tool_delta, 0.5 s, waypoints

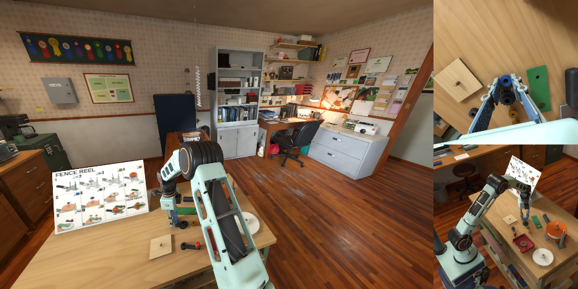R -223 660 541, 0 100 0, 1 0 100, 29. Camera 683, 0 39 92, 100 0 0

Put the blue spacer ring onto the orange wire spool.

R493506437500500500489
